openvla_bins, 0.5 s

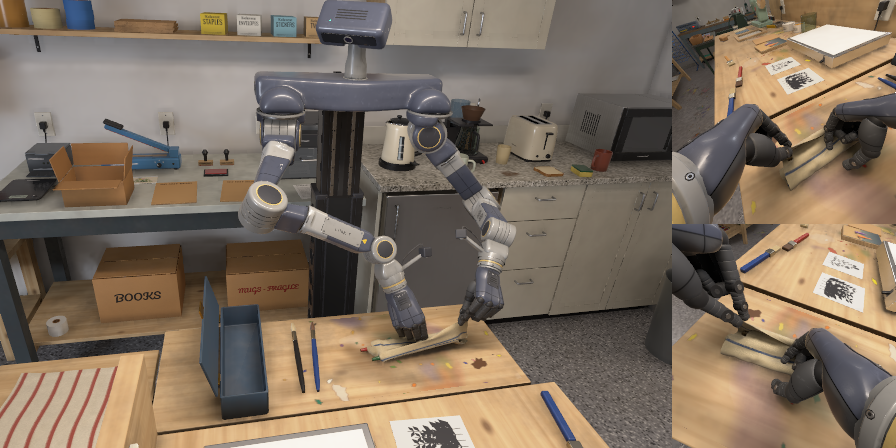R 212 271 1184, 33 71 62, 21 58 -79, 16, tips 15 25 124, 15 68 125, 6 43 75, -10 40 66, -21 39 60. L 307 232 1147, -47 83 31, -7 -38 92, 0, tips 12 -40 125, 17 -51 126, 6 -45 63, -10 -43 56, -22 -42 51. Base. Camera 777, 5 -90 -44

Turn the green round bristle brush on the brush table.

128 128 128 128 128 128 54 128 128 128 128 129 129 128 128 128 128 128 128 128 128 128 128 128 128 128 128 128 0 128 128 128 128 128 128 128 128 128 128 128 128 128 128 128 128 128 128
